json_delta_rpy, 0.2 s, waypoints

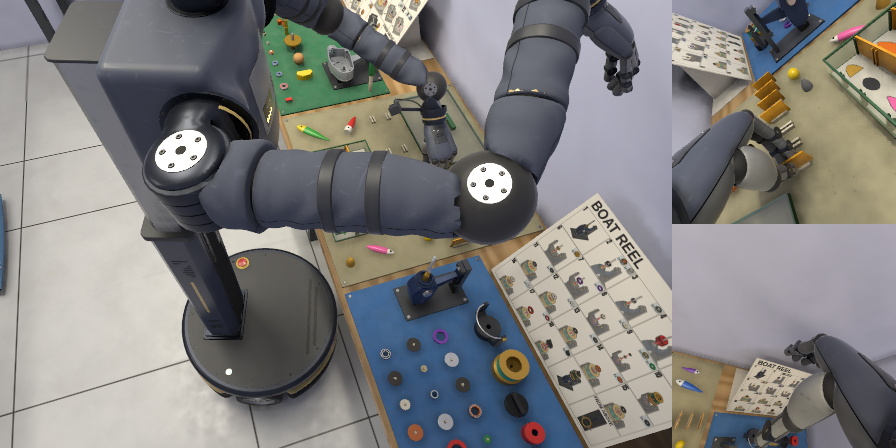R 592 -9 1304, 0 0 -100, 100 0 0, 96, tips 15 -12 123, 21 106 124, 4 106 125, -13 107 122, -28 104 102. L 492 206 804, 0 0 -100, -32 95 0, 0, tips 15 -40 124, 24 -54 125, 6 -54 125, -10 -40 65, -21 -39 59. Base. Camera 225 -563 1764, 2 53 -85, 100 1 3

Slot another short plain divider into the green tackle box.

{"right": {"position": {"x": -0.6, "y": 0.0, "z": -0.8}}, "left": {"position": {"x": -9.3, "y": 2.3, "z": 46.3}, "grip": 0.01, "thumb": {"thumb_x": 2.0, "thumb_y": -14.9, "thumb_z": -5.4}, "index": {"index_x": -1.9, "index_y": 6.2, "index_z": -1.9}, "middle": {"middle_x": -0.6, "middle_y": 5.2, "middle_z": -2.5}, "ring": {"ring_x": 0.0, "ring_y": 0.0, "ring_z": -4.3}, "little": {"little_x": 0.9, "little_y": -1.0, "little_z": -4.1}}}
